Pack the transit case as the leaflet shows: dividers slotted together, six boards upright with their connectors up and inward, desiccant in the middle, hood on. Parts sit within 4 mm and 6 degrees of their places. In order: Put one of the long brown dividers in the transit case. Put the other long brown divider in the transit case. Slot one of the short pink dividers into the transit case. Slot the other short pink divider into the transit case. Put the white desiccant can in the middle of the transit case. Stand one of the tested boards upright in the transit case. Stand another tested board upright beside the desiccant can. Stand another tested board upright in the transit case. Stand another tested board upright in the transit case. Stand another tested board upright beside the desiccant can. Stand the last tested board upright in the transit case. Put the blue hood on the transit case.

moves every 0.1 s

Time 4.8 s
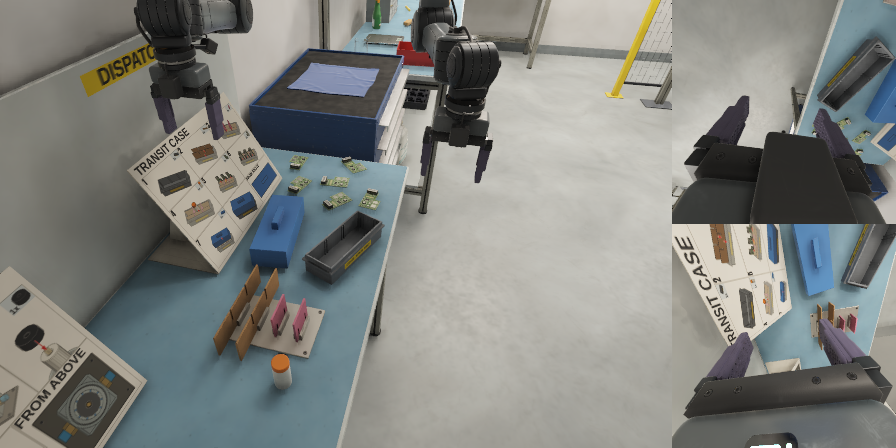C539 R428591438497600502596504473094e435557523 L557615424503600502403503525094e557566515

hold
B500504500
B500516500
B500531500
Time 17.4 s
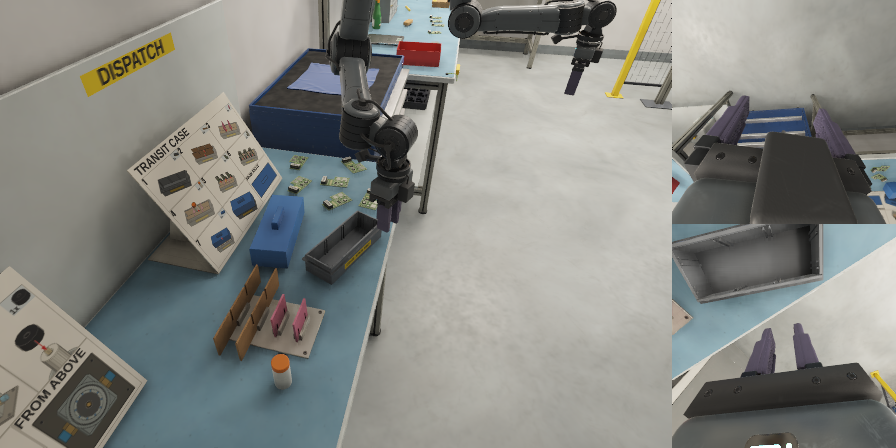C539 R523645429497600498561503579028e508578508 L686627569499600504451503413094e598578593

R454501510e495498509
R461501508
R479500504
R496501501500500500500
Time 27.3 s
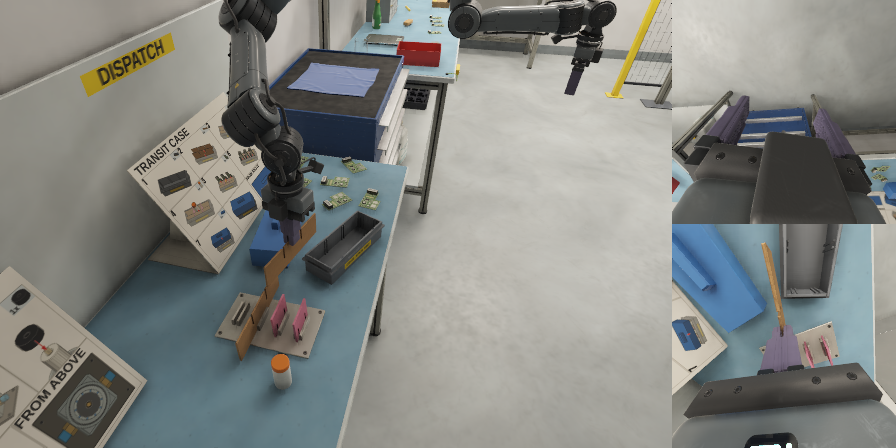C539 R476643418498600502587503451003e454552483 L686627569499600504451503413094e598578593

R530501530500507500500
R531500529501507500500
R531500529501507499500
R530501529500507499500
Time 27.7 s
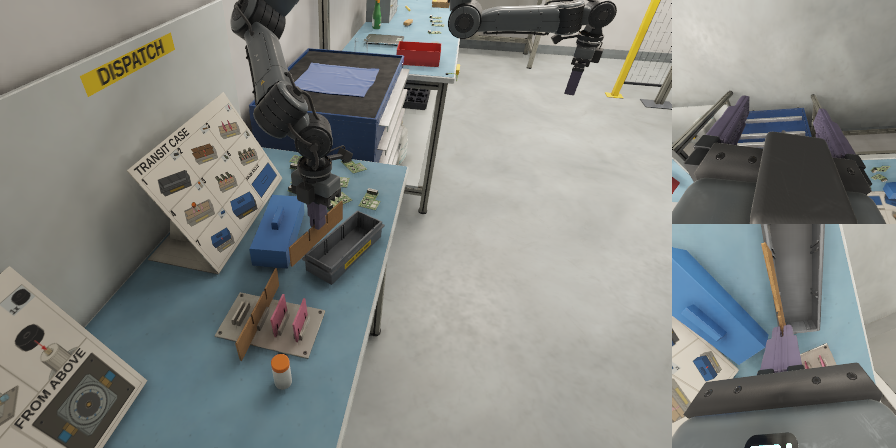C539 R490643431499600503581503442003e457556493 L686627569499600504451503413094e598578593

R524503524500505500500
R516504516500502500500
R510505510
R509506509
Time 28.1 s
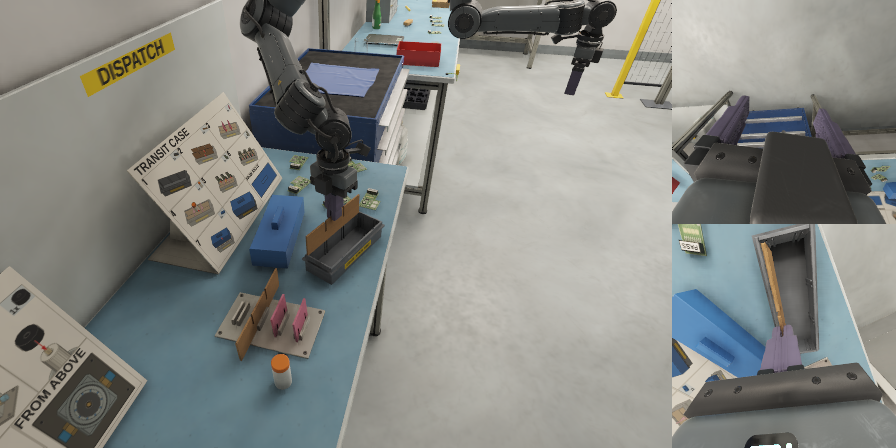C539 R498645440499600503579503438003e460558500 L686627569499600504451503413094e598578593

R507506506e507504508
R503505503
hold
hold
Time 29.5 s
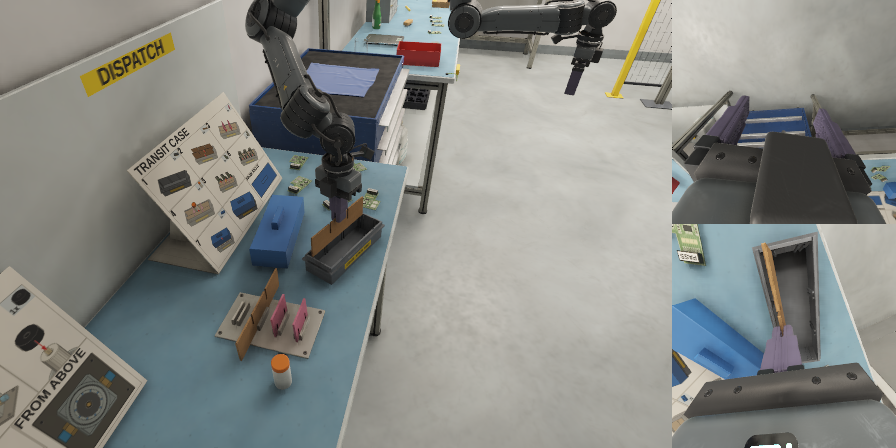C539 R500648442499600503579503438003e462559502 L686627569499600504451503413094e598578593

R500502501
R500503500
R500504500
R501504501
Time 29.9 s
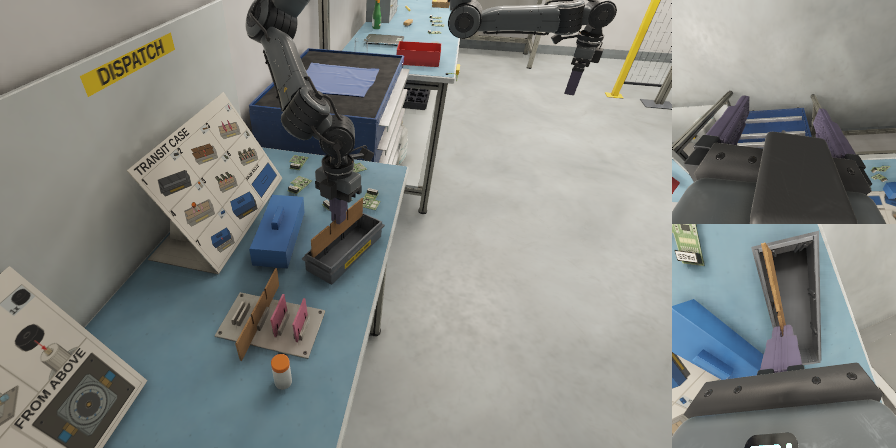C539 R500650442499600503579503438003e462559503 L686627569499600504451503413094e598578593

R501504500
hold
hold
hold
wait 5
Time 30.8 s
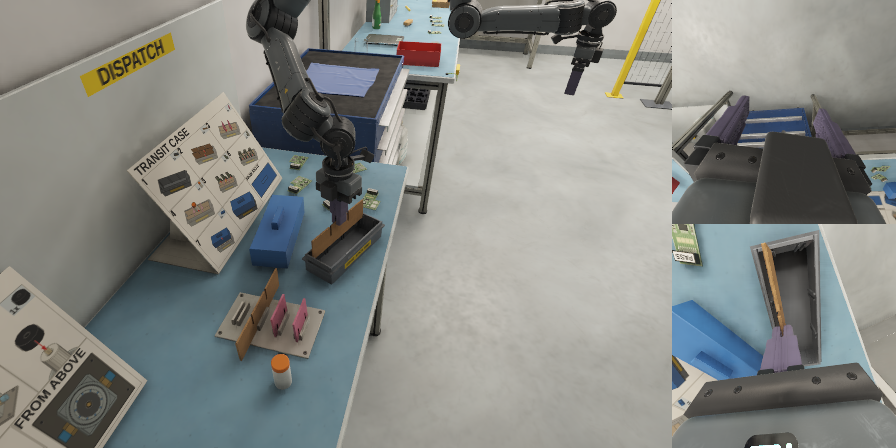C539 R501651442499600503579503438003e463559502 L686627569499600504451503413094e598578593

R500504501
R499508501
R500509500
R500509499
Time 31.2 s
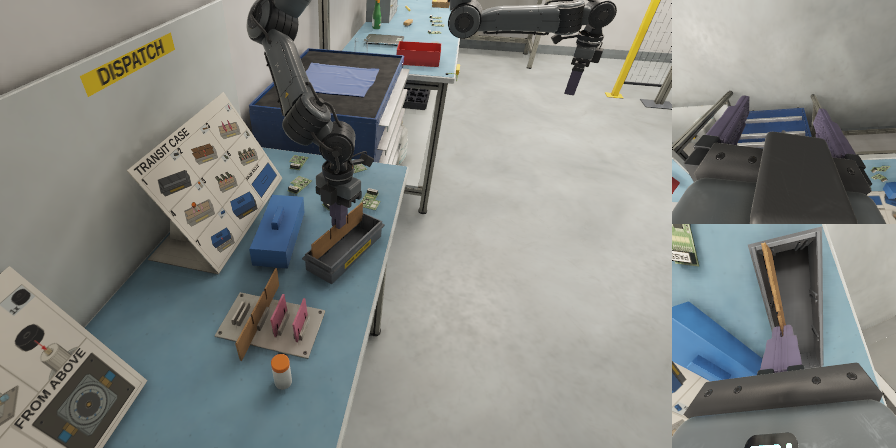C539 R500654442499600503579503438003e463560502 L686627569499600504451503413094e598578593

R500509500
R500509501
R500509501
R500508500
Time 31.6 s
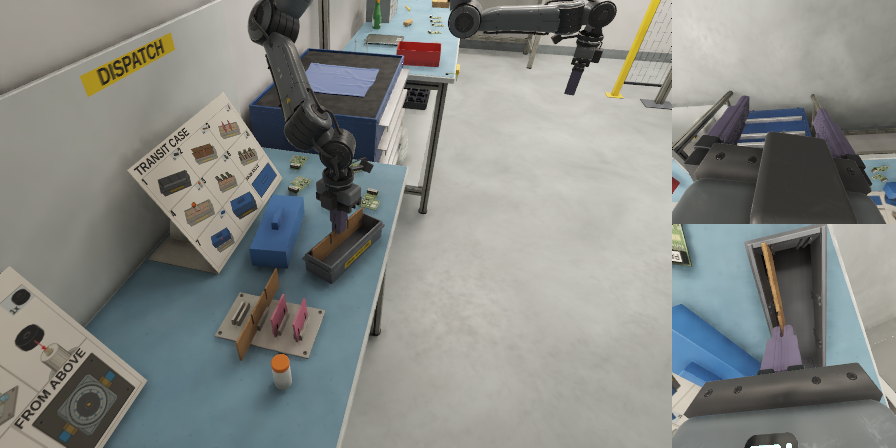C539 R500658442499600503579503438003e463560502 L686627569499600504451503413094e598578593

R500507500
R500505500
R500504500
R499503500
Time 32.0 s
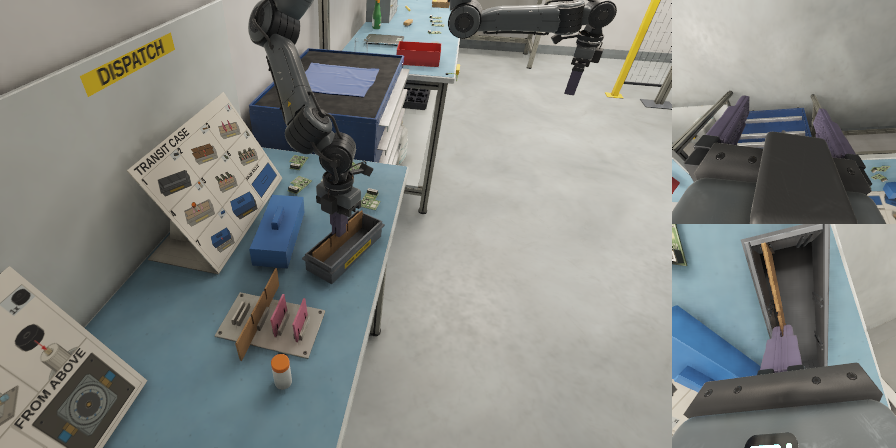C539 R500660442499600503579503438003e464561501 L686627569499600504451503413094e598578593

R499503500
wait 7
R499504500
R499505500
R500506500
R500508500
hold
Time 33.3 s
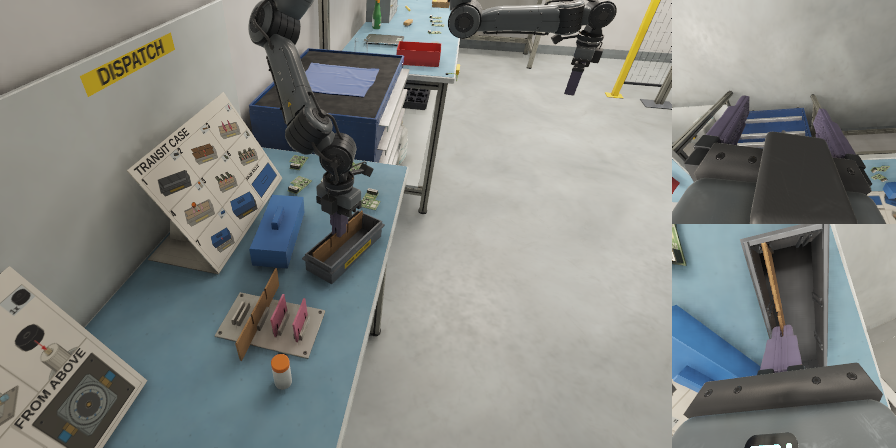C539 R501660442499600503579503438003e464561501 L686627569499600504451503413094e598578593

R499508501500500500500
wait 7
R499506501
R499503501
R499502501
R499500501501500500514
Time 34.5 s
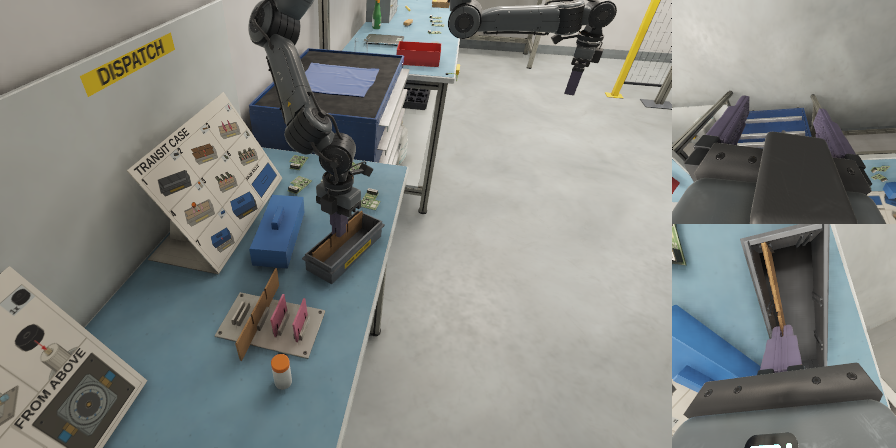C539 R500660442499600503579503438003e464561501 L686627569499600504451503413094e598578593

R500500501501500500509
hold
hold
R500500500
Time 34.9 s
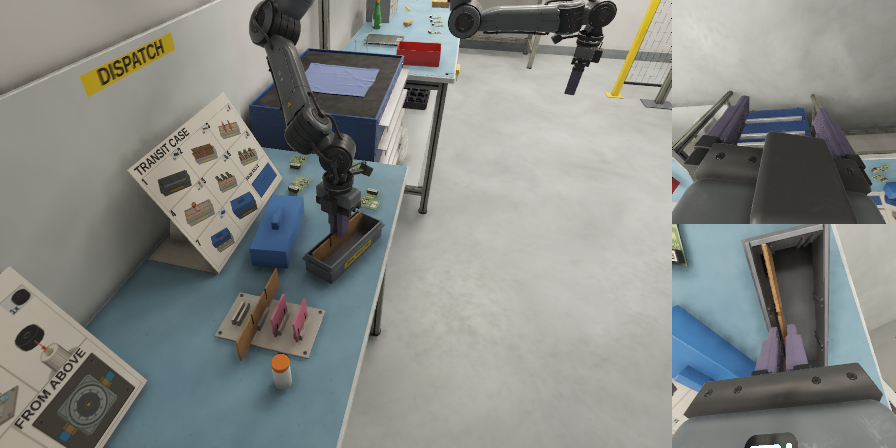C539 R500660442499600504579503438012e464561501 L686627569499600504451503413094e598578593

hold
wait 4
R500494500
R500488500500500500510
R498482496
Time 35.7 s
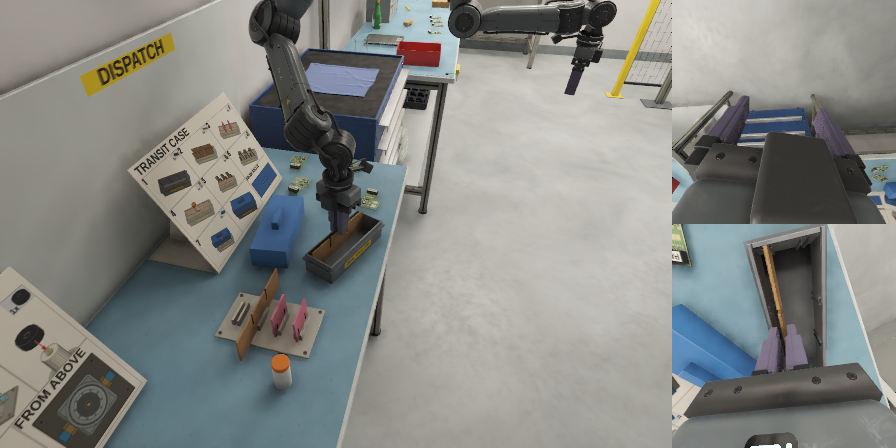C539 R500657442499600504579503438012e464561502 L686627569499600504451503413094e598578593

R495479489500499501500
R486486477500496501500
R477496467500493500500
R472500463500492500500e490494466
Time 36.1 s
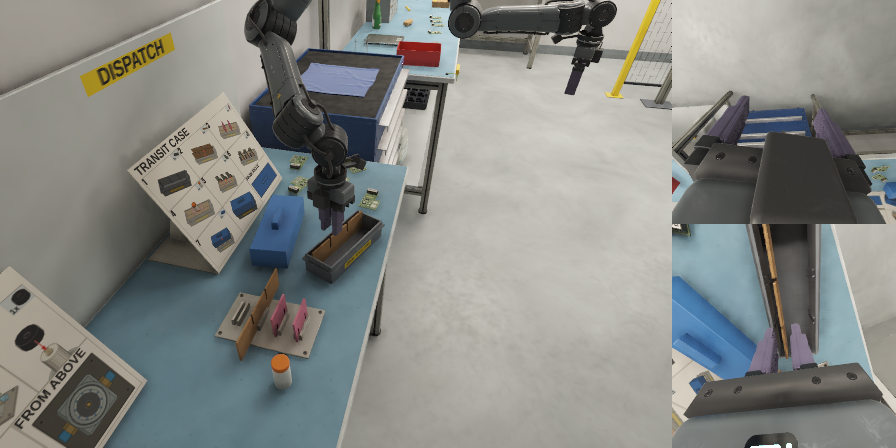C539 R494651433498600503582503443022e462560495 L686627569499600504451503413094e598578593

R472500463500492500500
R472500464500491500500
R472499463500491500500
R471498462500492501500
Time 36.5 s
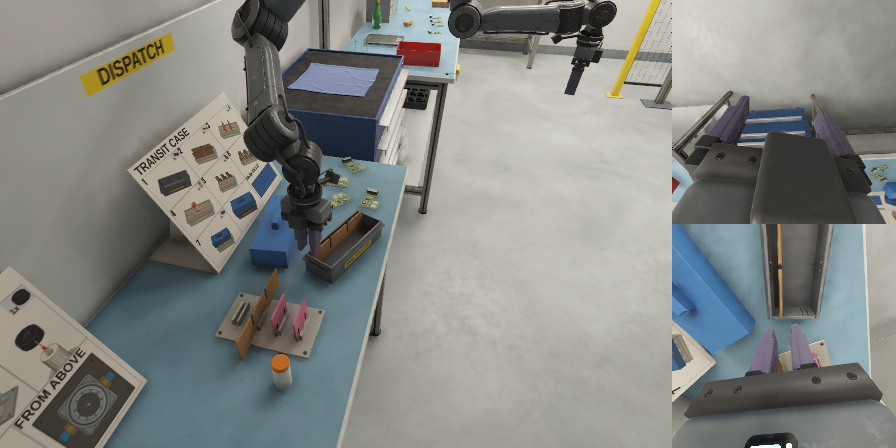C539 R482651417498600503589503455022e459556479 L686627569499600504451503413094e598578593

R471498462500492501500
R471499463499492500500
R470500464499492500500
R470501463500491500500
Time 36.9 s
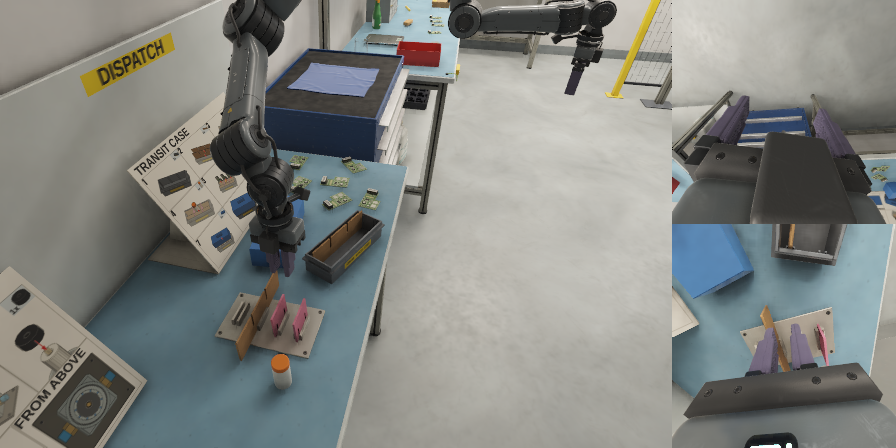C539 R468651400497600502594503466022e459552464 L686627569499600504451503413094e598578593

R473502463500492501500
R480507469500495501500
R487514479
R494514490
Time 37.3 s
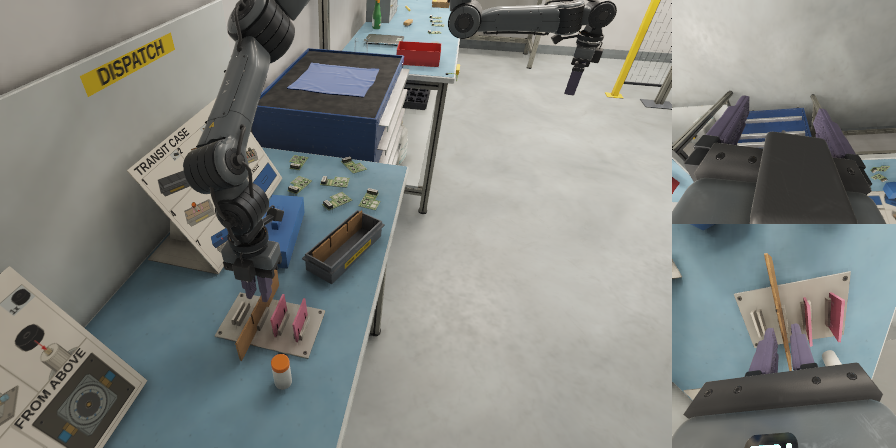C539 R459654386497600503596504474022e467548446 L686627569499600504451503413094e598578593

R498511498
R498510501
R499509501
R501507500
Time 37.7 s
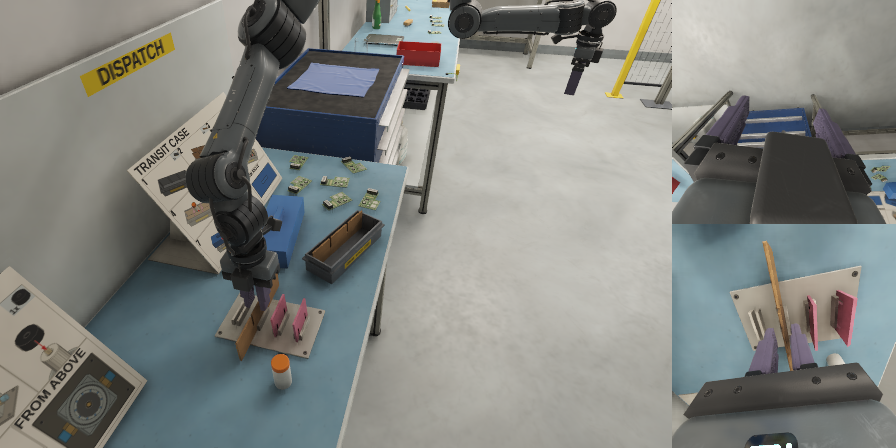C539 R458659386497600503596504474022e471549443 L686627569499600504451503413094e598578593

R501504501
R501502500
hold
hold
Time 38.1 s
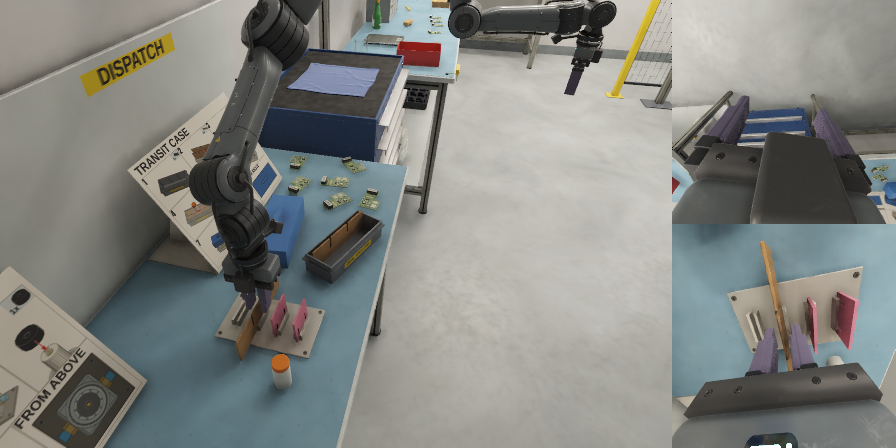C539 R459660386497600503596504474022e472550443 L686627569499600504451503413094e598578593

hold
R499500501
R498500501500500500478
hold
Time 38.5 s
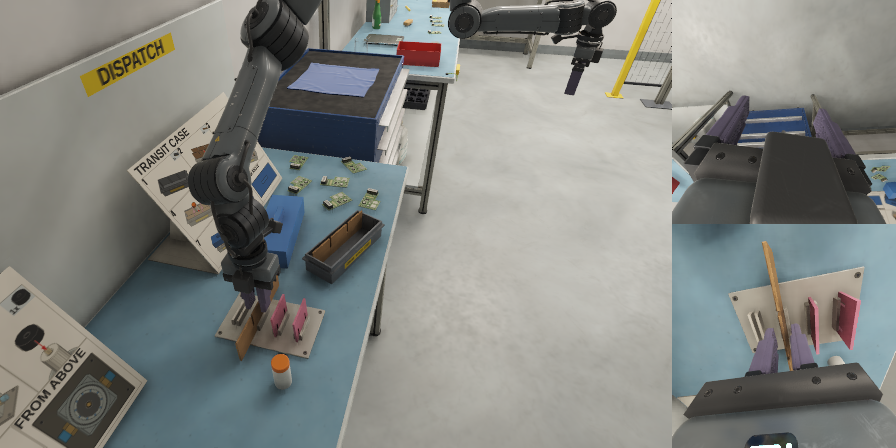C539 R458660386496600503596504474022e472550443 L686627569499600504451503413094e598578593

hold
hold
hold
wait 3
R500498500
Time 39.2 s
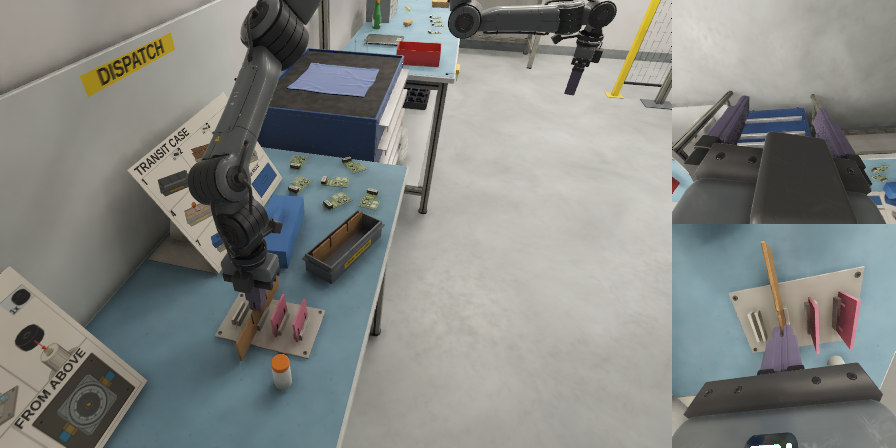C539 R458660386496600503596504474003e472550443 L686627569499600504451503413094e598578593

R500494500
R500487500
R500481500
R500477500
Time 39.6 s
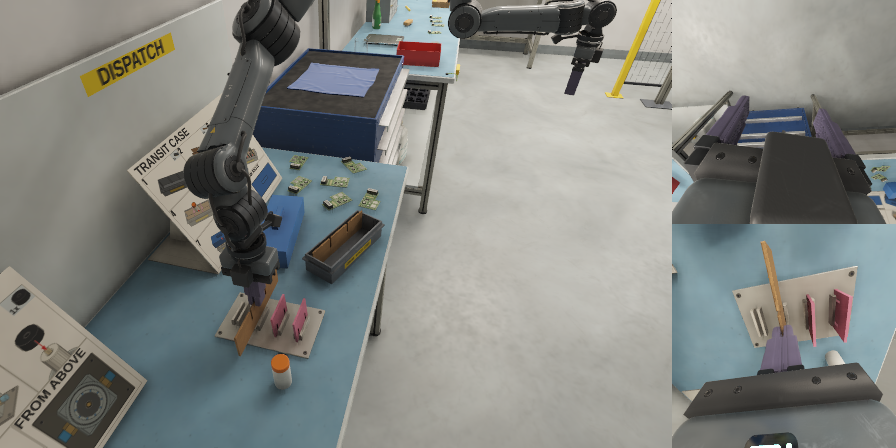C539 R458654386496600502596504474003e467548446 L686627569499600504451503413094e598578593

R500476501
R500476501
R502477502500501500500
R514486512500503500500
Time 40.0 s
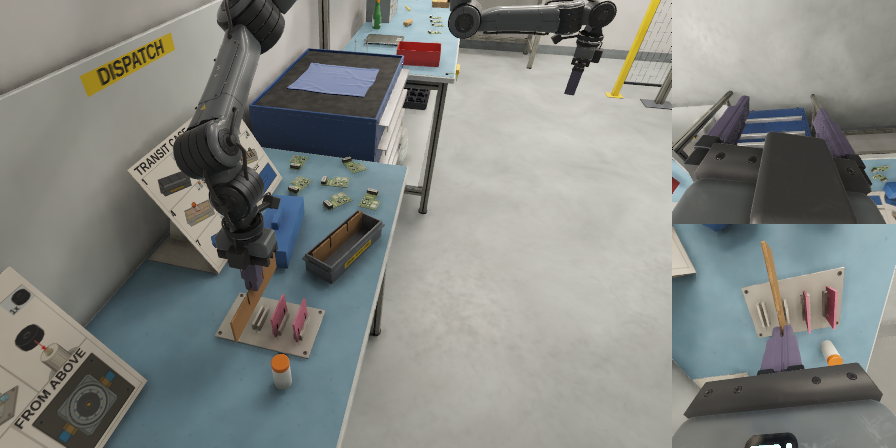C539 R459644386496600502596504473003e460545451 L686627569499600504451503413094e598578593

R525497524500506499500
R530502530500507499500
R529501528500507500500
R530500527500507500500
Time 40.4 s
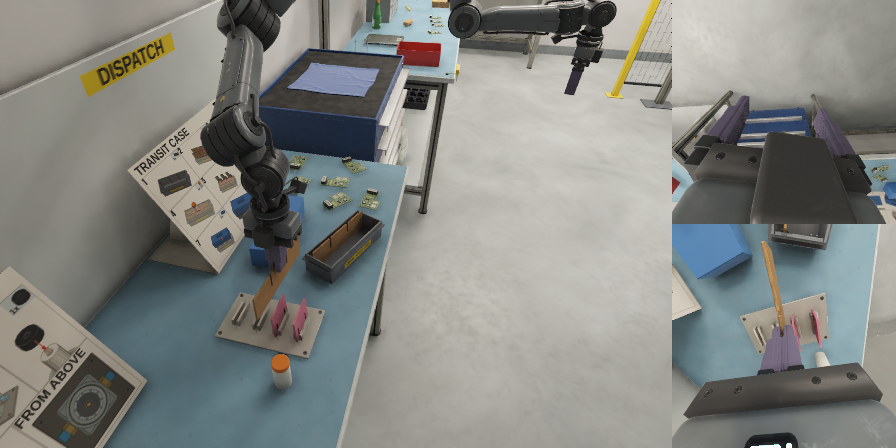C539 R471643398496600502593504464003e458550463 L686627569499600504451503413094e598578593

R530501529501507499500
R530501530501508499500
R529500529500508500500
R529501528500507500500e501507520
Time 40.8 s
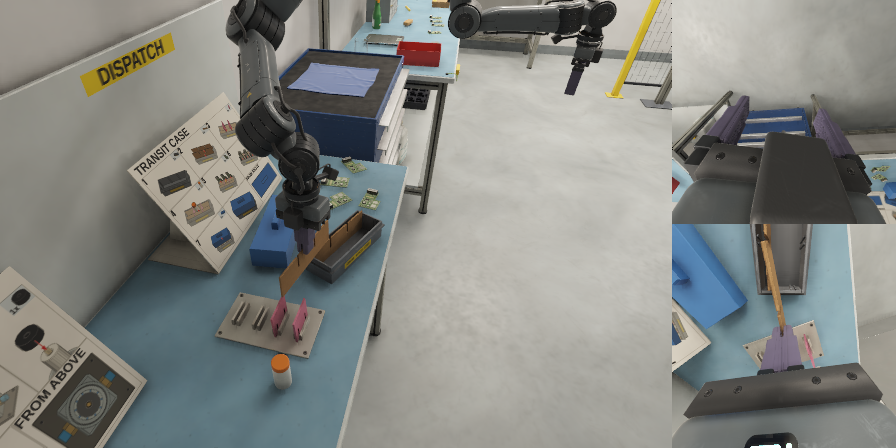C539 R484643411497600503588504453003e459555474 L686627569499600504451503413094e598578593

R529501529501507500500e497500514
R529499528501507500500
R530499528500507499500
R531500529500507499500
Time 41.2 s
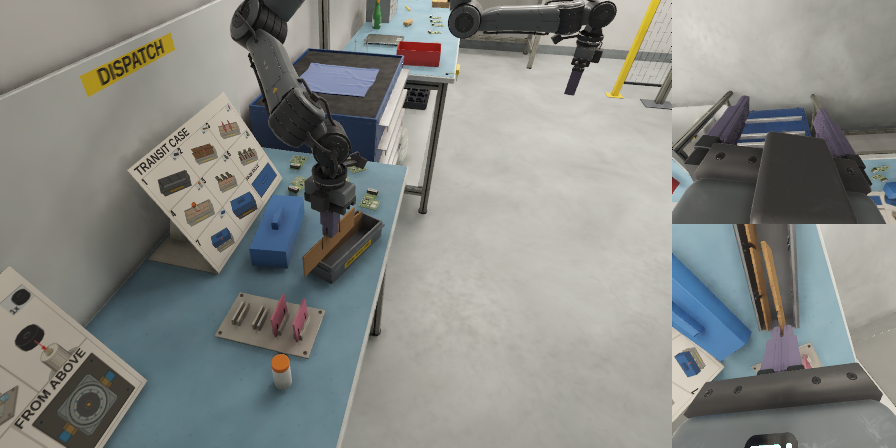C539 R497643423498600503583504444003e459557482 L686627569499600504451503413094e598578593

R529501528500507500500
R521503520
R512504514
R507504510
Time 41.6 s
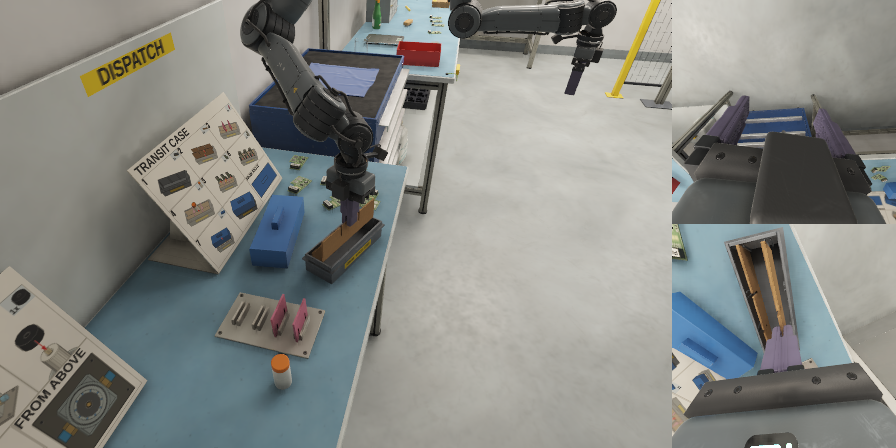C539 R507644433498600503579504439003e462560488 L686627569499600504451503413094e598578593

R506505508
R504505505
R502505501
R500506500
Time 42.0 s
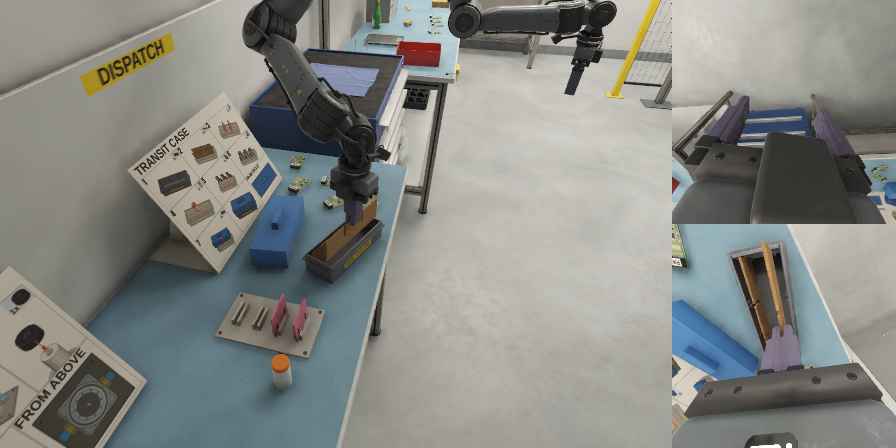C539 R508646435498600503579504439003e463561490 L686627569499600504451503413094e598578593

R500506500
R500504500
hold
hold
hold
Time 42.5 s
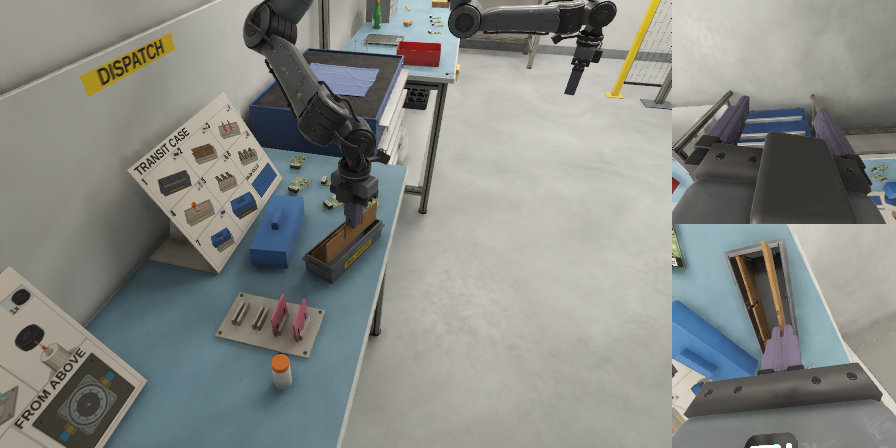C539 R508647435498600503579504439003e463561490 L686627569499600504451503413094e598578593

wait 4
R499501501501501500500
R499501502
R500501502
hold
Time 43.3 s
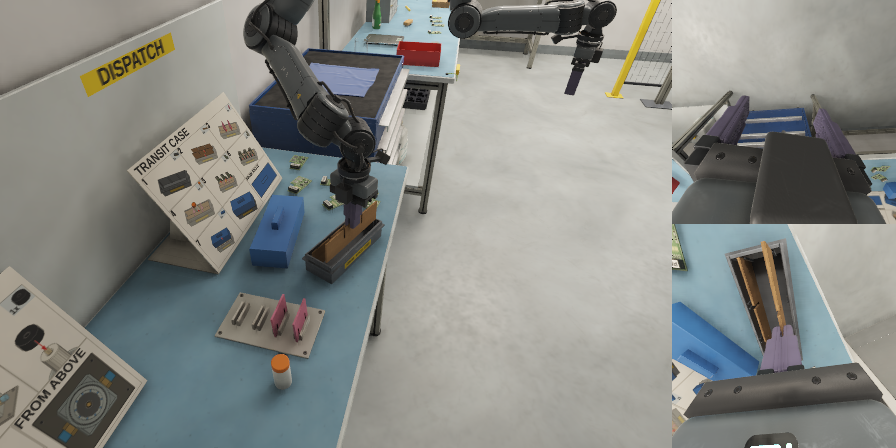C539 R508648436498600504578504438003e463561490 L686627569499600504451503413094e598578593

hold
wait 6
R500501500
R500503500
R500504500
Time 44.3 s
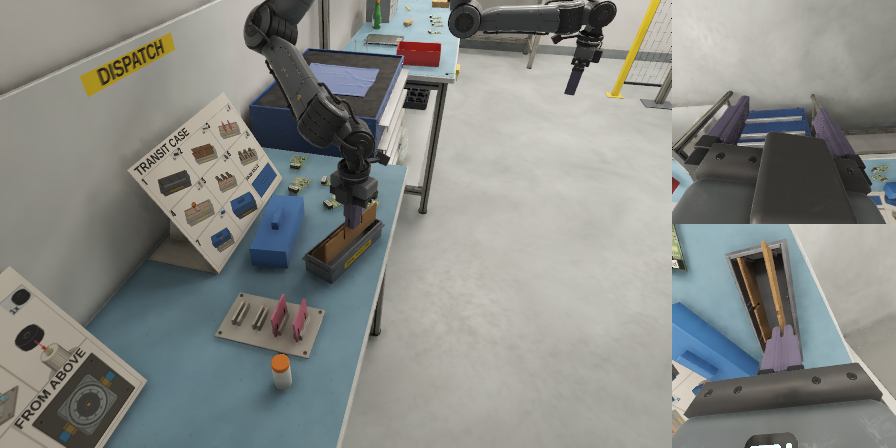C539 R508649436498600504578504438003e463561490 L686627569499600504451503413094e598578593

R500503499
R500503499
R500503500
R499504500
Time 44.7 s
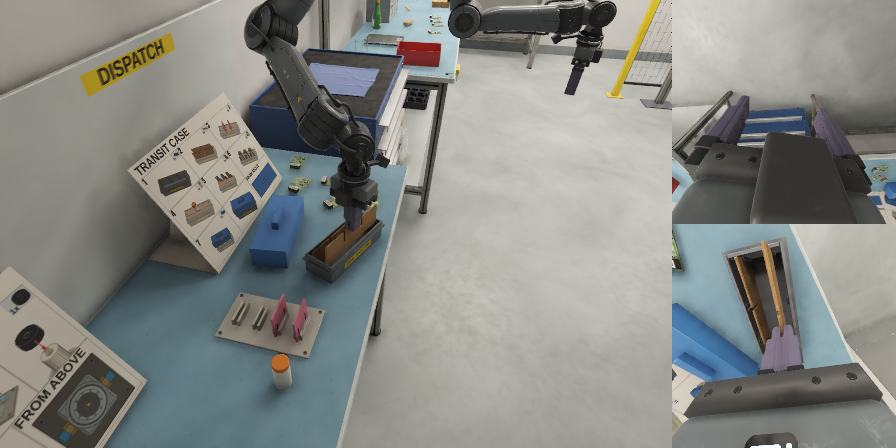C539 R508650436498600504578504438003e463561490 L686627569499600504451503413094e598578593

R499504500
hold
hold
hold
R500505500
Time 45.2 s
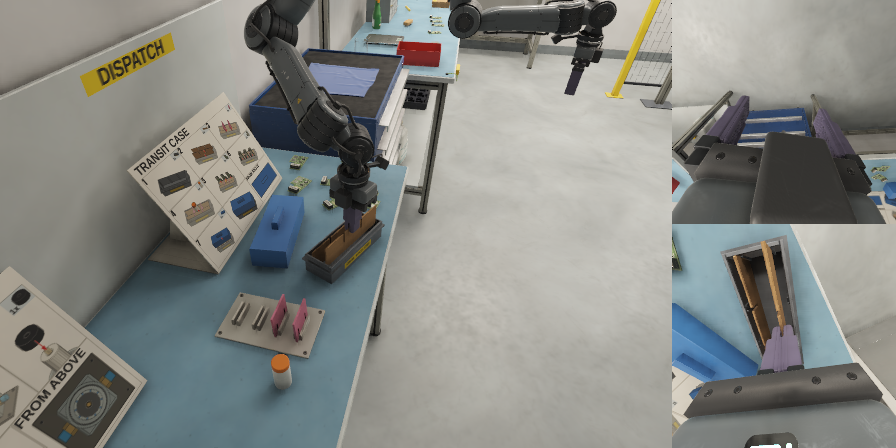C539 R508651436498600504578504438003e463561490 L686627569499600504451503413094e598578593

R500510501
R500511500
R499510500
R500510500
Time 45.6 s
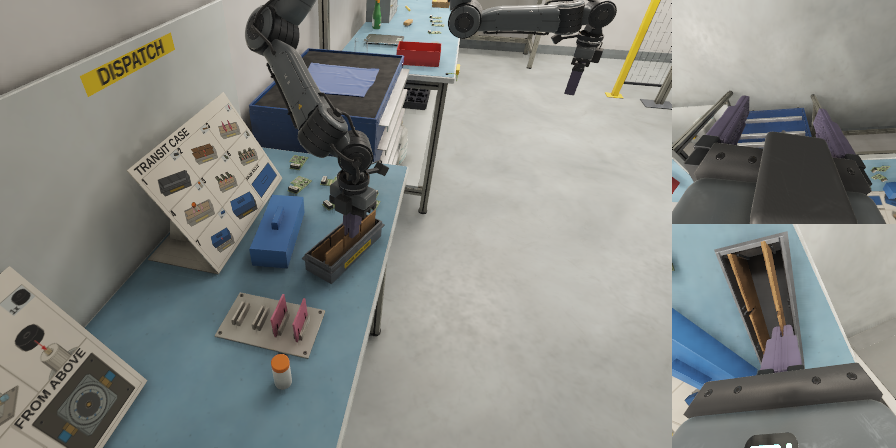C539 R508655436498600504578504438003e464562490 L686627569499600504451503413094e598578593

R500510500
R500509500
R500506500
R501504500
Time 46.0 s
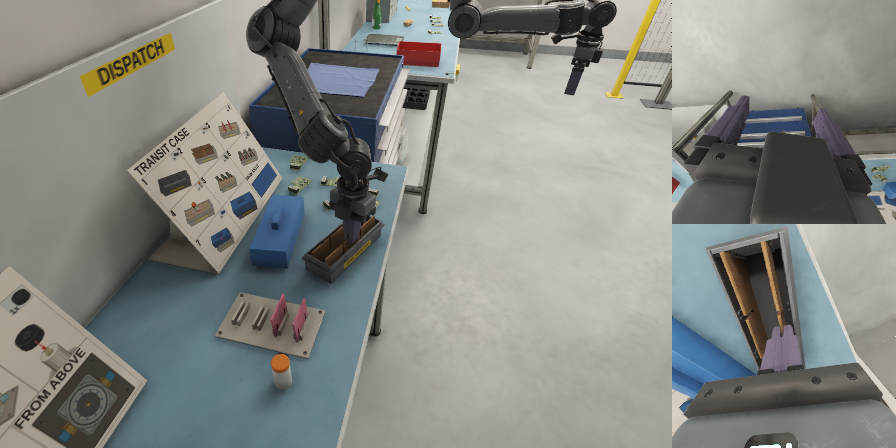C539 R508659436498600504578504438003e465562489 L686627569499600504451503413094e598578593

R501504500
hold
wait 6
R500500500
R499500500501500500514
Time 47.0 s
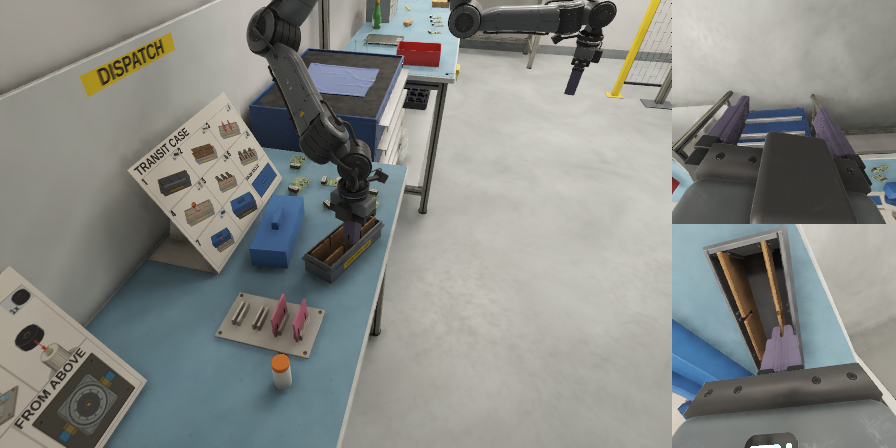C539 R508660436498600504578504438003e465562489 L686627569499600504451503413094e598578593

R499499500500500500507e497499497
hold
R500500501
hold
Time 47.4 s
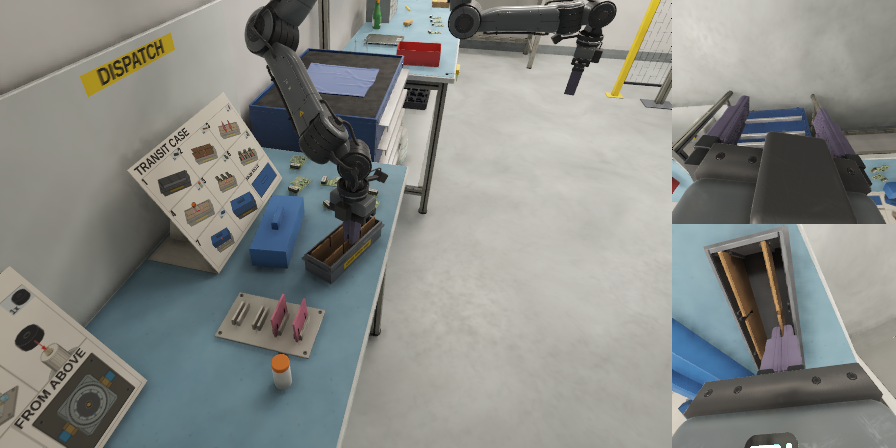C539 R508660436498600504578504438010e464562489 L686627569499600504451503413094e598578593

R500500500
hold
hold
hold
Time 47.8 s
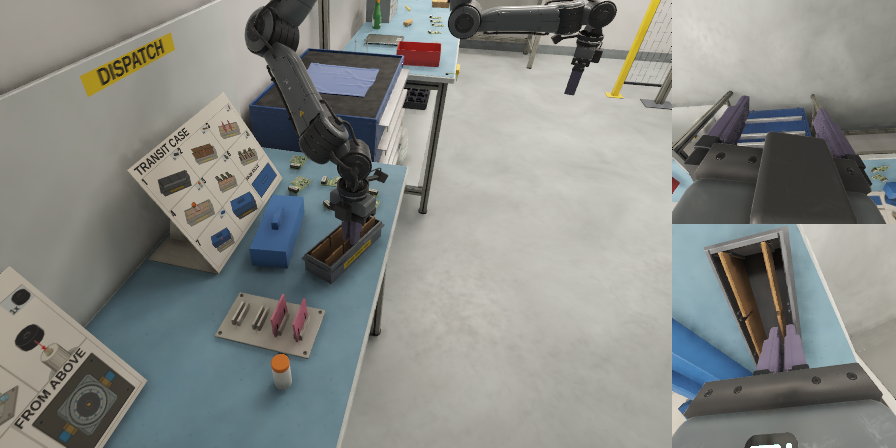C539 R508660436498600504578504438010e464562489 L686627569499600504451503413094e598578593

R500494500
R500488500500500500514
R499482496
R496479490501499500500
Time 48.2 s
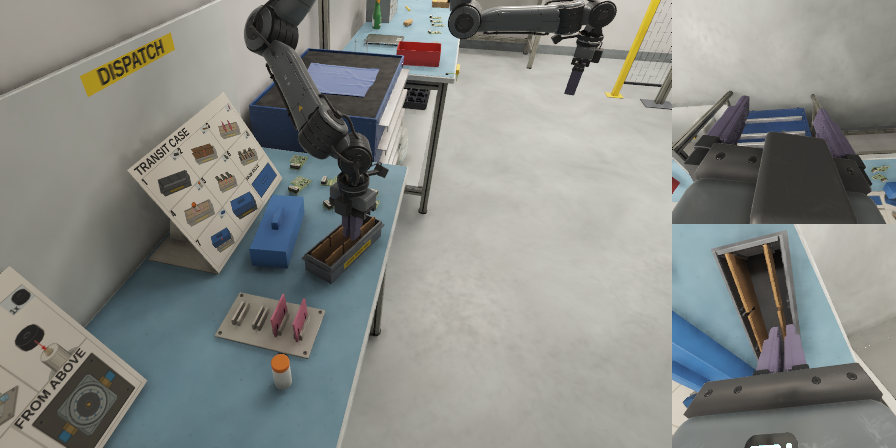C539 R508655435498600504578504438012e463562489 L686627569499600504451503413094e598578593

R487485479501496500500
R478495469500493500500
R474499466500492500500
R474499466500492500500
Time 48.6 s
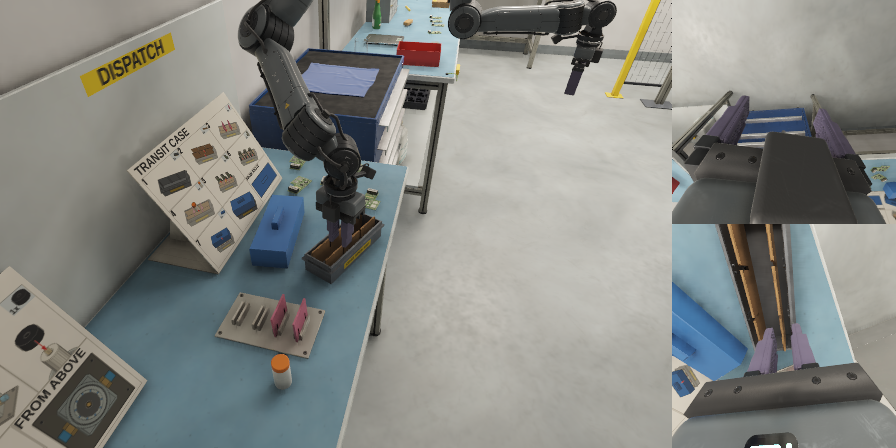C539 R499651423497600504584504445024e462559480 L686627569499600504451503413094e598578593

R473499466499491500500
R471499466499491500500
R471499466500492500500
R473499466500492500500
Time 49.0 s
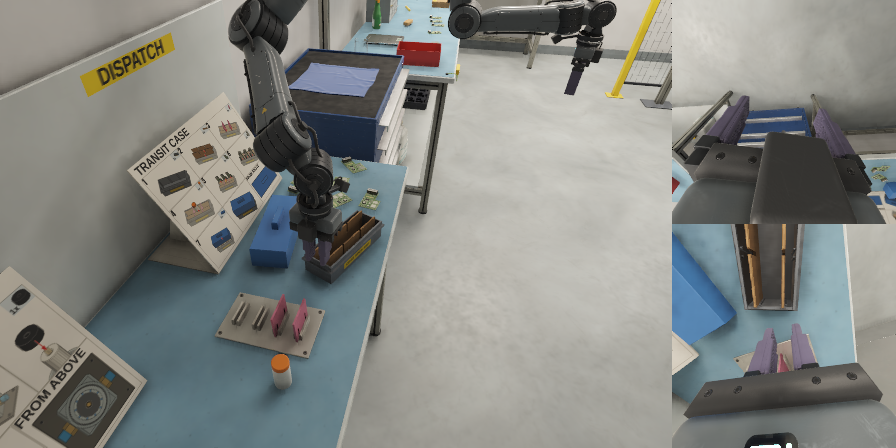C539 R487651408497600503590504457024e460555468 L686627569499600504451503413094e598578593

R473499466500491500500
R473499466499491500500
R474498466499492500500
R476500467500492501500
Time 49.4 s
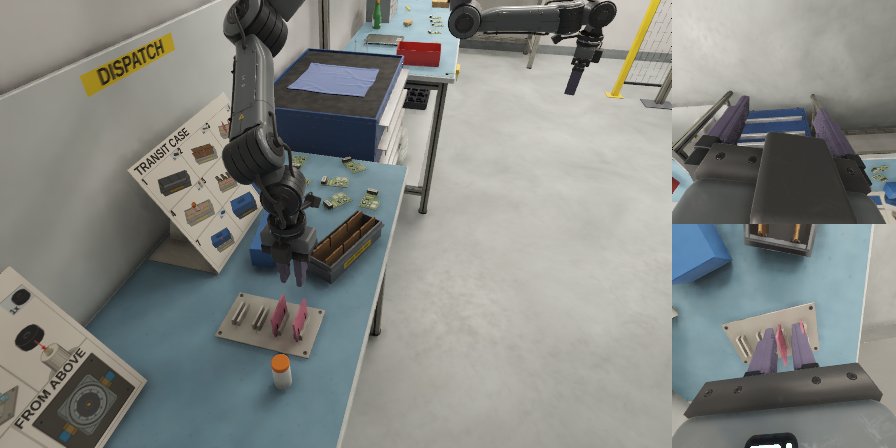C539 R475650393497600503595503469024e462550455 L686627569499600504451503413094e598578593

R481507471
R487514478
R494516489
R499513496
